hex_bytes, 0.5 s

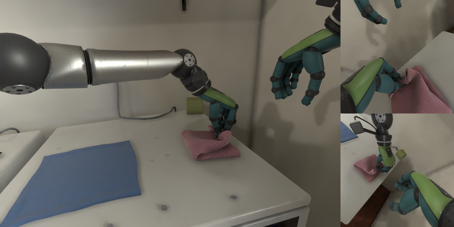R 259 112 391, -1 100 1, -37 -1 93, 42, tips 15 18 124, 21 76 125, 4 75 125, -13 76 122, -27 78 109. L 134 232 479, 0 100 -1, -100 0 -10, 0, tips 14 -36 126, 21 -51 126, 4 -51 126, -13 -47 122, -27 -49 109. Camera 269, -2 33 94, 100 6 0

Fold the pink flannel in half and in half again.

8008008008008008008F28008008008008008008008008008008008008008008008057FF7DB80080080024C7E9B4585481C50584A7F854B82E7DC57781C7E05887CE
